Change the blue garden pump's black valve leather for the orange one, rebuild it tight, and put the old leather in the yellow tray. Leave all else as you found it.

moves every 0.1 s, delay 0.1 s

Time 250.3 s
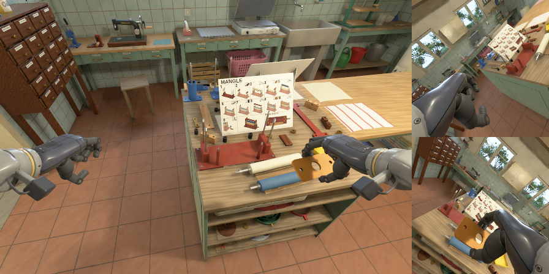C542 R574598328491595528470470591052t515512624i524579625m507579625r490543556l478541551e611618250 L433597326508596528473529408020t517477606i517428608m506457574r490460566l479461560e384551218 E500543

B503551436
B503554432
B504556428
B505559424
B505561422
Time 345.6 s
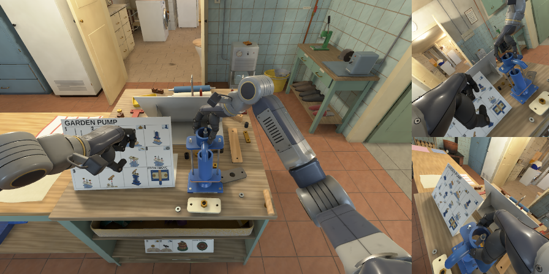C543 R502608367475595481441500581049t514513624i524575625m506578626r490543556l478542551e572602304 L453599335518595525475529408020t517477606i517428608m506457574r490460566l479461560e378552245 E500543

R504499498t508549482i496474492m499473491
hold
R503499499
R502500500
R502500499500501500500
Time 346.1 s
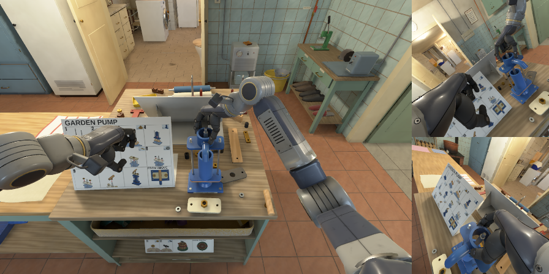C543 R503609367474595481441500581049t514513624i523575625m505578626r490543556l478542551e572602304 L453599335518595525475529408020t517477606i517428608m506457574r490460566l479461560e379552245 E500543

R501499498
R501499498
R501499497
hold
hold
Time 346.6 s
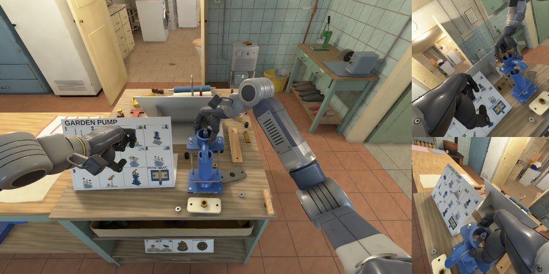C543 R502610367474595482441500581049t514513624i523575625m505578626r490543556l478542551e572603304 L453599335518595525475529408020t517477606i517428608m506457574r490460566l479461560e379552245 E500543

hold
R502507498499500501500e503502497
R502517498e503507494
R502522498498500501500
R501520498498500501500
R501516498499500501500
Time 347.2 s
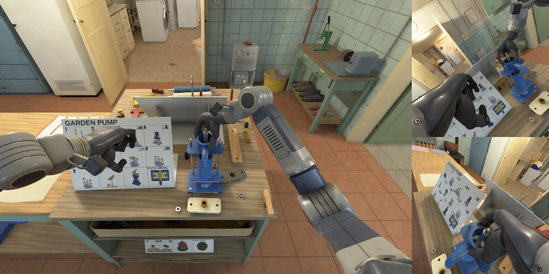C543 R503616367473594480441500581049t514513624i523575625m505578626r490543556l478542551e573606302 L453599335518595525475529408020t517477606i517428608m506457574r490460566l479461560e379552245 E500543

R502512499
R502509498
R502507498
hold
R501501498
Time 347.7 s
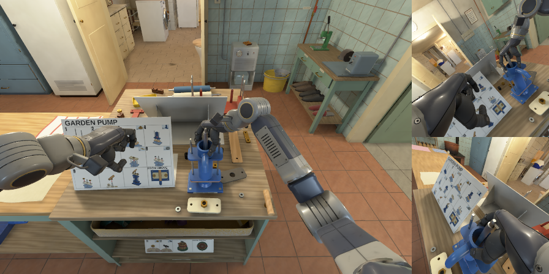C543 R503624368472594480441500581049t514513624i523575625m505578626r490543556l478542551e572610299 L453599335518595525475529408020t517477606i517428608m506457574r490460566l479461560e379552245 E500543

hold
hold
R501498499500500500500
hold
hold
hold
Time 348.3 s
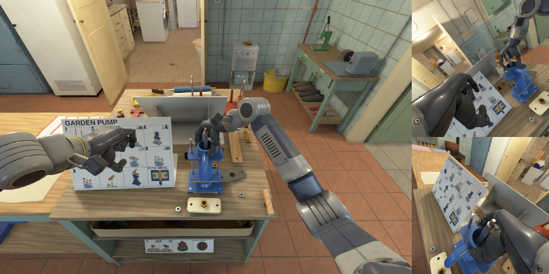C543 R503624368472594480440500580049t515513624i523575625m505578626r490543556l478542551e572609299 L453599336518595525475529408020t517477606i517428608m506457574r490460566l479461560e378552245 E500543

R501497499500500500500
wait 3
R501499498t505536491i498481496m501481495
Rt501511499i499494499m500494499
Rt500499500i500501500m500501500
Rt500498500i500502500m500502500
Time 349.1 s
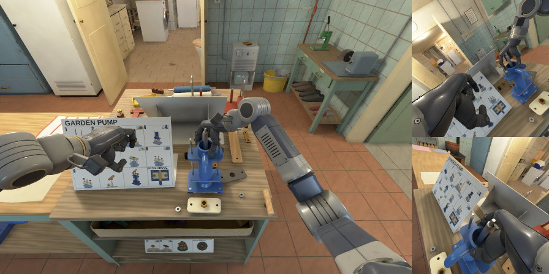C543 R503624368472594480440500580050t515512624i523576626m505578626r490543556l478542551e572609299 L453599336518595525475529408020t517477606i517428608m506457574r490460566l479461560e378552245 E500543

Rt500497500i500503500m500503500
Rt501496500i500504500m500504500
Rt501489499i500513499m500512499r500499502l500500503
R501500499t501489499i500515499m501515499r500498506l501498505
Rt500493500i500511500m501510500r500498505l501497505
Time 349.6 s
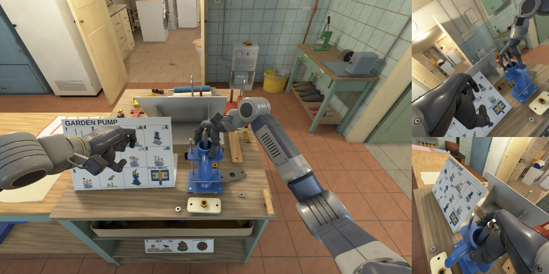C543 R503623368472594480440500580063t515506624i523582626m505585626r490543556l478542552e572609300 L453599336518595525475529408020t517477606i517428608m506457574r490460566l479461560e378552245 E500543

Rm501502500r500497504l501498504
R501497499t500501501r500498503
R501486498500501500500r500499503l500500502
R500473497t500501500l500500502
R499462497r500500502
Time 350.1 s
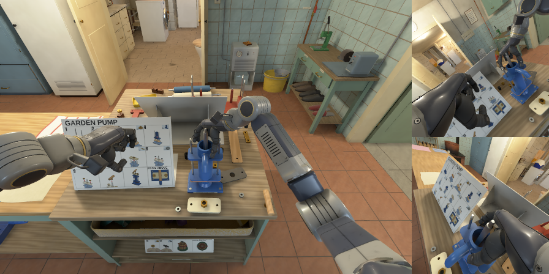C543 R503621368472594480441500581079t515500625i523593626m506593625r490539563l479539558e572608300 L453599336518595525475529408020t517477606i517428608m506457574r490460566l479461560e378552245 E500543

R498456497r500501502
R498455493500502500500
R499460487500506499500t500501500
R500477475501511496500e506496501
R502493465502515495500
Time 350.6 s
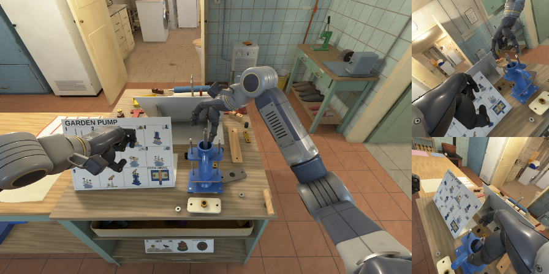C543 R502600365472594481444500583078t515500624i523593626m506593625r490540566l478539559e571599306 L453599336518595525475529408020t517477606i517428608m506457574r490460566l479461560e379552245 E500543

R502502460502517495500
R501505458501517495500t500501500
R502506458501517494500t499500500
R503505459501516494500
R502505460501516494500e492501501
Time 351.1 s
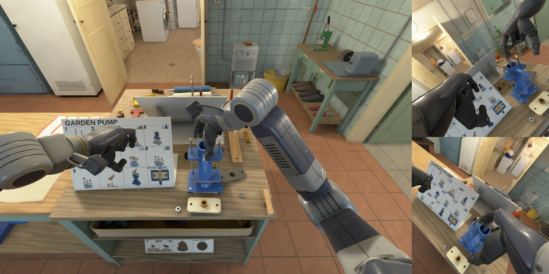C542 R502600345477597493473501596077t515501624i523593626m506593625r490540566l478539559e573605303 L453599336518595525475529408020t517477606i517428608m506457574r490460566l479461560e378552245 E500543

R500508460501516494500t500501500e494494505
R500518463501515494500t501506500i500498500m500497499r500500499e502490506
R501530469501513495500t500501500i501500500m501500500r500500501e511490504
R503543482500508497500t500499500i501499500m500499500r500500501e521497496
R504550494m500501500r500500501e524511485
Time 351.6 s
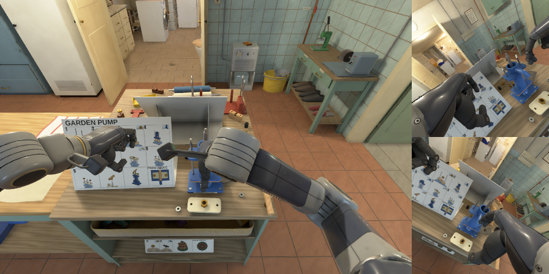C542 R503608326486599501501499600073t515504624i523592626m506592625r490540566l478539559e574603304 L453599336518595525475529408020t517477606i517428608m506457574r490460566l479461560e379552246 E500543

R505554501e521522476
R503555502e518524473
R501553501e512524472
R499550501e507523473
R499549506
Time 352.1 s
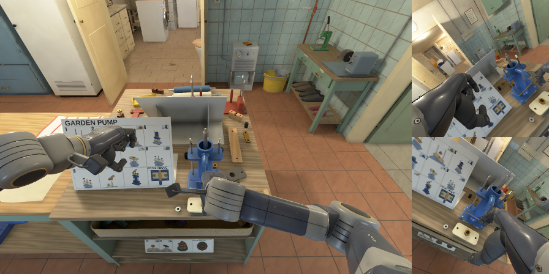C543 R504637325487599501503500600076t515501624i524592626m506593625r490540566l478539559e584613292 L453599336518595525475529408020t517477606i517428608m506457574r490460566l479461560e378552246 E500543

R500546513
R501536523
R501526529500500500500e498498504
R501518526e498495507
R501512519
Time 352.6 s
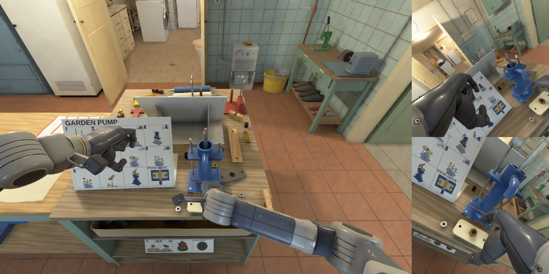C542 R503659335487599500503500600076t515501624i524592626m506593625r490540566l478539559e585618286 L453599336518595525475529408020t517477606i517428608m506457574r490460566l479461560e378552246 E500543

R501505509
R501501502
hold
R501499499
hold
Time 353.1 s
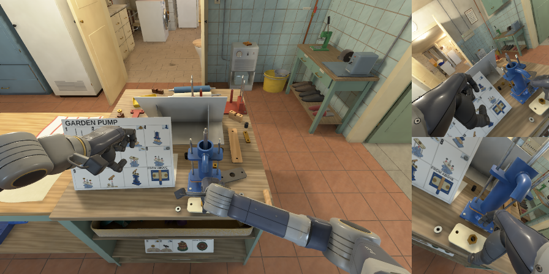C542 R504663340487599500503500600076t515501624i524592626m506593625r490540566l478539559e584618287 L453599336518595525475530408020t517477606i517428608m506457574r490460566l479461560e378552246 E500543

hold
hold
R500499500
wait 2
R501501499
R501508500
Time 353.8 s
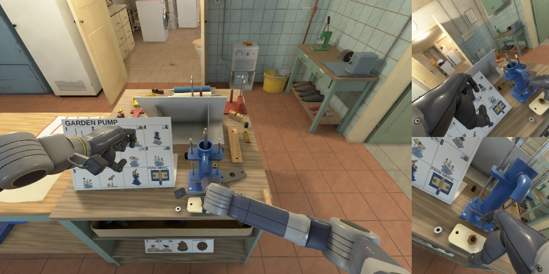C542 R503663340487599501503500600076t515501624i524592626m506593625r490540566l478539559e584618287 L453599336518595525475529408020t517477606i517428608m506457574r490460566l479461560e378552246 E500543

R500516500
R500519499501500500500
R500519499
R501518500e499503497
R500517500e499502498
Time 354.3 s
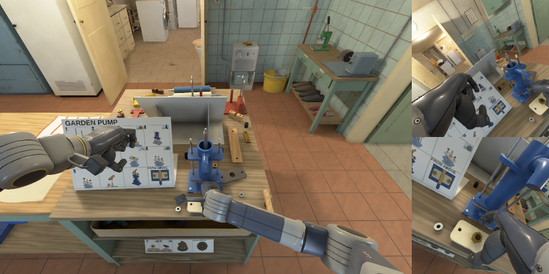C542 R503672341487599501503499600076t515501624i524592626m506593625r490540566l478539559e583620284 L453599336518595525475529408020t517477606i517428608m506457574r490460566l479461560e378552246 E500543

R500510499e499502499
hold
hold
hold
R502498499
R503498499t500504500i500497500m500496500
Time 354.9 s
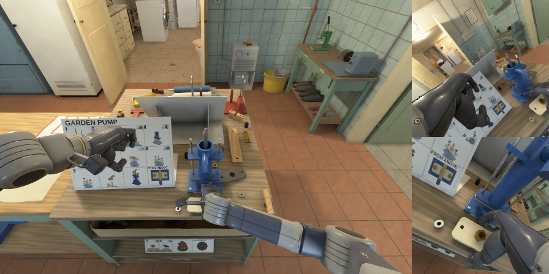C542 R503675341487599501503499600076t515501624i524592626m506593625r490540566l478539559e583621284 L453599336518595526475529408020t517477606i517428608m506457574r490460566l479461560e379552246 E500543

Rt500505500i500496500m500495500
Ri500496500m500495500
Rt500504500i500496500m500495500
Rt500504500i500496500m500495500
Rt500504500i500495500m500495500
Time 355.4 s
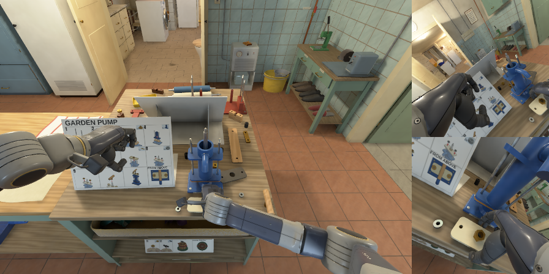C542 R503675340487599501503499600066t515506624i524588626m506587625r490540566l478539559e583621284 L453599336518595525475529408020t517477606i517428608m506457574r490460566l479461560e378552246 E500543

Rt500504500i500495500m500495500
Rt500504500i500495500m500495500
Rt500504500i500495500m500495500
Rt500499500i500495500m500501500
Rt501513499i499494499m500494499r500500498
Rt502528495i498488498m500487497r500500497l501500497
Rt503540490i498482497m500481495
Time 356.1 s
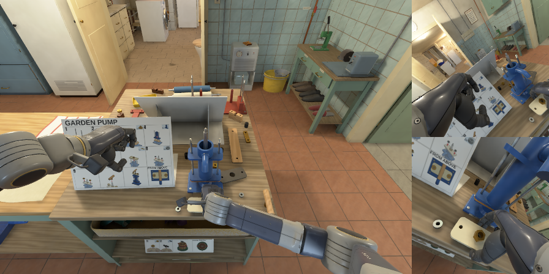C543 R503675341487599501503499600055t515510624i524580626m506581625r490540566l478539559e583620284 L453599336518595525475529408020t517477606i517428608m506457574r490460566l479461560e378552245 E500543

Rr500500497
Rt503540489i499479496m499479494r500500497l501500498
Rt503539489l501501498
Ri498479496r500500497l500500498
Rr500500497l500500498
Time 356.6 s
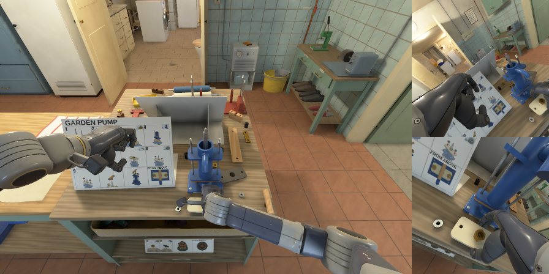C542 R503675340487599501503499600052t515513624i524580625m506580625r490540561l479540555e583621284 L453599336518595525475529408020t517477606i517428608m506457574r490460566l479461560e378552246 E500543

hold
Rr500501497l500501498
hold
R501497499
R501485497500498501500
R500470494499496501500r499501499l500501499
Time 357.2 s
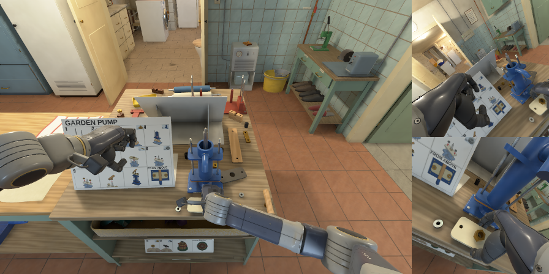C542 R503675340487599501503499600052t515513624i524580625m506580625r490541557l479540552e583620284 L453599336518595525475529408020t517477606i517428608m506457574r490460566l479461560e378552246 E500543

R500461482499497500500e508491506
R499457470e506493504
R500452470500499500500r500502499e503494505
R501448476e499492510
R501447486e495488518
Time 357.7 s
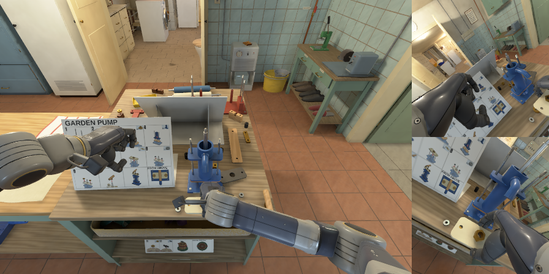C542 R503655330487599500499500600052t515513624i524579625m506580625r490542556l478542551e586618285 L453599336518595525475529408020t517477606i517428608m506457574r490460566l479461560e378552245 E500543

R501446495e491483523
R500443499e488479526
R500441499e486476528
R501443499e486474528
R501445500e487470527
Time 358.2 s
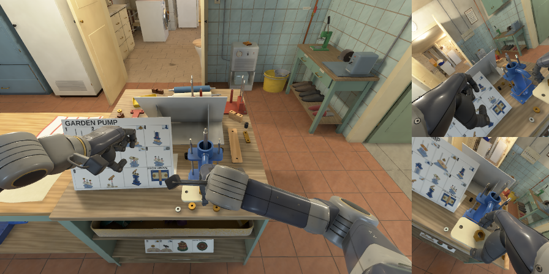C543 R503626327487599500499500600052t515513624i524579625m506580625r490543556l478542551e582608297 L453599336518595525475529408020t517477606i517428608m506457574r490460566l479461560e378552245 E500543

R501447508e494457527
R501452519e504445525
R502463531e512445518
R503474538e511463509
R504482533e504481504
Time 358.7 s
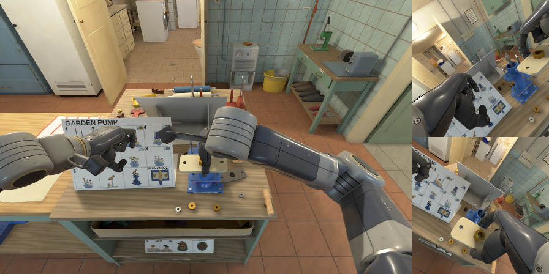C542 R503600335487599500498500600052t515513624i524579625m506580625r490543556l478542551e581584310 L453599336518595525475529408020t517477606i517428608m506457574r490460566l479461560e379552246 E500543

R504487522e500490502
R503493510
hold
hold
R501498498
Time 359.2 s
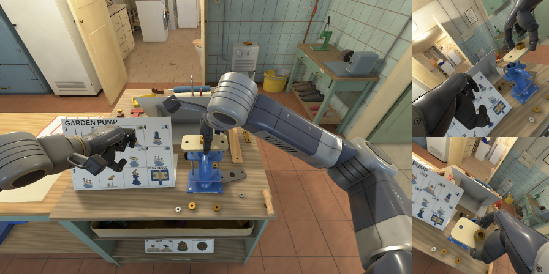C543 R504595346487599499499501600052t515513624i524579625m506580625r490543556l478542551e582579311 L453599336518595525475529408020t517477606i517428608m506457574r490460566l479461560e378552245 E500543

R501498501
R502499511
R502500522500501500500
R502501533499501501500
R501501539e494495503
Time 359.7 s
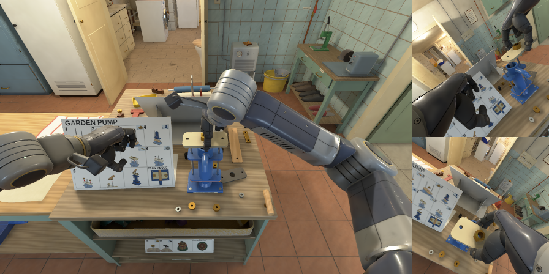C543 R504596351487599499499501600052t515513624i524579625m506580625r490543556l478542551e581579311 L453599336518595525475529408020t517477606i517428608m506457574r490460566l479461560e378552245 E500543

R502501536500501501500e494495503
R501501529e493496503
R501505517e496501501
R501508506e500505499
R501506500e500504499
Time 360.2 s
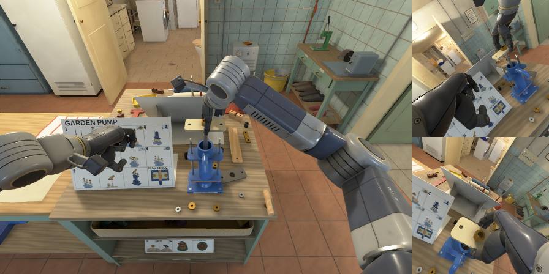C543 R504598368486599498500502600052t515513624i524579625m506580625r490543556l478542551e578578312 L453599336518595525475529408020t517477606i517428608m506457574r490460566l479461560e379552245 E500543

hold
hold
hold
R502502498
R502506498501499501500
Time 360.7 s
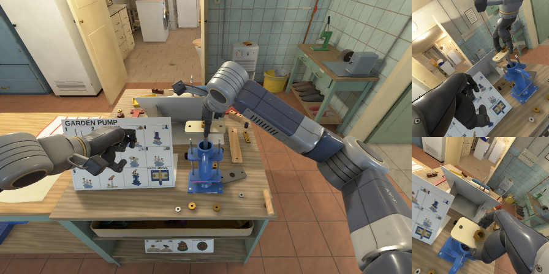C543 R504600369486599499500502600052t515513624i524579625m506580625r490543556l478542551e579579312 L453599336518595525475529408020t517477606i517428608m506457574r490460566l479461560e378552245 E500543

R502508498
R502508498
R501508498
R500509499
R500508499
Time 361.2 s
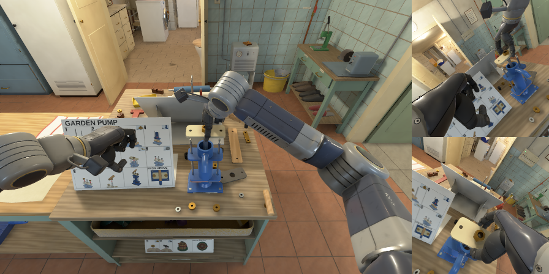C543 R505605368485599499499501600052t515513624i524579625m506580625r490543556l478542551e580583311 L453599336518595525475529408020t517477606i517428608m506457574r490460566l479461560e378552245 E500543

R501508499
R502509499
R502509499
R501505499
hold
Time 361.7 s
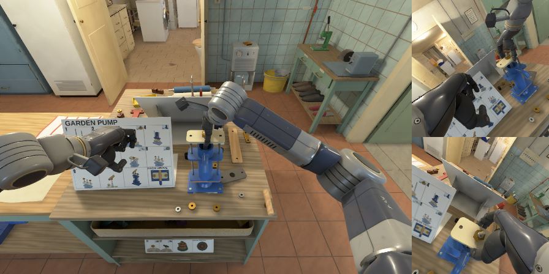C543 R505611369485599499499501600052t515513624i524579625m506580625r490543556l478542551e580586310 L453599336518595525475529408020t517477606i517428608m506457574r490460566l479461560e378552245 E500543

hold
hold
R500497498
R500497497
R500497497500499501500
hold
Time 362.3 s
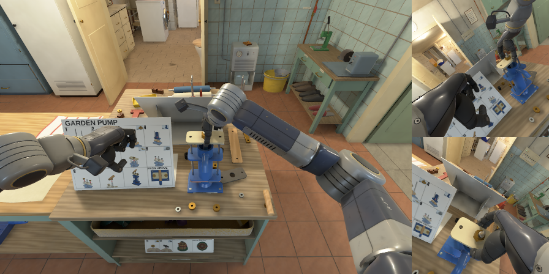C543 R504611368485599499499501600052t515513624i524579625m506580625r490543556l478542551e580586309 L453599336518595525475529408020t517477606i517428608m506457574r490460566l479461560e378552245 E500543

R501498499500500500500
hold
hold
R501499499
R501499500499500500500
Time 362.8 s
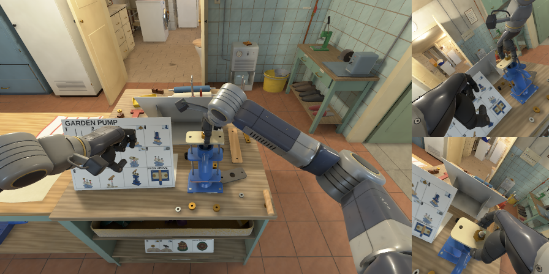C543 R504611368485599499499501600052t515513624i524579625m506580625r490543556l478542551e580587309 L453599336518595525475529408020t517477606i517428608m506457574r490460566l479461560e378552245 E500543

R501500500e500497501
Re501497501
R500498499
R500498498
hold
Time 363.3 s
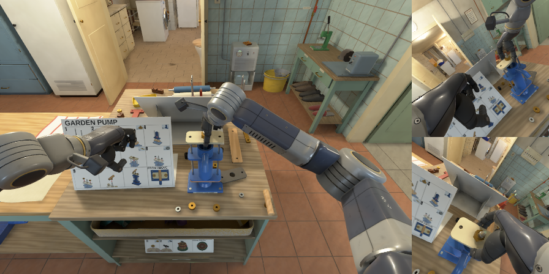C543 R504612369485599498499502600052t515513624i524579625m506580625r490543556l478542551e580586310 L453599336518595525475529408020t517477606i517428608m506457574r490460566l479461560e378552245 E500543

R501499497
R502499497
R502499498
R502500499
R502500499
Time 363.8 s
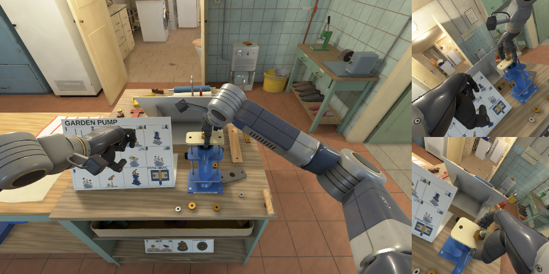C543 R504612368485599498499502600052t515513624i524579625m506580625r490543556l478542551e580586310 L453599336518595525475529408020t517477606i517428608m506457574r490460566l479461560e378552245 E500543

R502500500
hold
R501499500
R500499500
R500500499
R500500499
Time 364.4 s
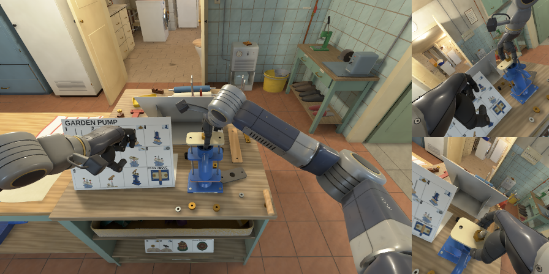C543 R504613369485599498499502600052t515512624i524579625m506579625r490543556l478542551e580586310 L453599336518595525475529408020t517477606i517428608m506457574r490460566l479461560e378552245 E500543

hold
hold
hold
R501504498501500501500
R501508498
R501506499500500501500
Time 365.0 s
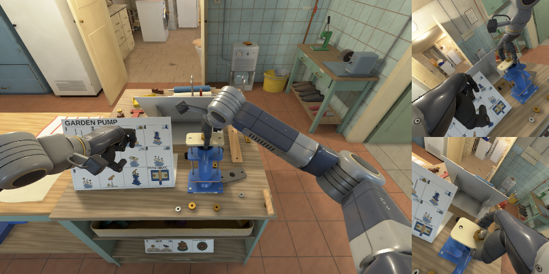C543 R504614369484599498499501600052t515513624i524579625m506579625r490543556l478542551e580588309 L453599336518595525475529408020t517477606i517428608m506457574r490460566l479461560e378552245 E500543

R501501499
hold
R501499498
R501500497
hold
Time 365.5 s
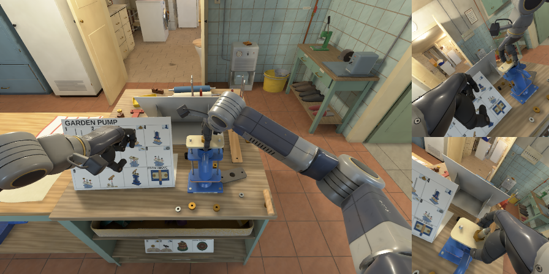C543 R504617369484599498499502600052t514513624i524579625m506579625r490543556l478542551e581589308 L453599336518595525475529408020t517477606i517428608m506457574r490460566l479461560e378552245 E500543

R502499497
R502499497
R502499497
R502499498
R502499499
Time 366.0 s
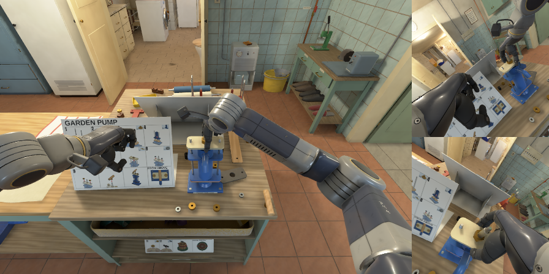C543 R504617368484599498499501600052t515513624i524579625m506579625r490543556l478542551e581590308 L453599335518595525475529408020t517477606i517428608m506457574r490460566l479461560e379552245 E500543

R501499499
R500499499
R500499499
R500499499
R500499499
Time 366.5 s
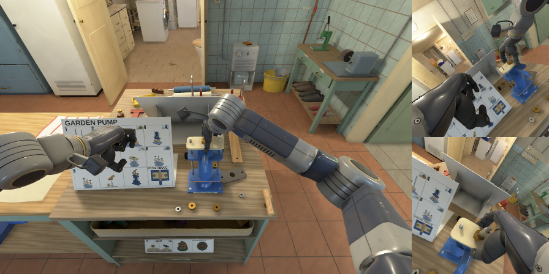C543 R504618368484599498499502600052t515513624i524579625m506579625r490543556l478542551e581590308 L453599336518595525475529408020t517477606i517428608m506457574r490460566l479461560e378552245 E500543

R500499498
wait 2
R501498499
hold
R502501499500500501500
R502504499499500502500t502540488i499481496
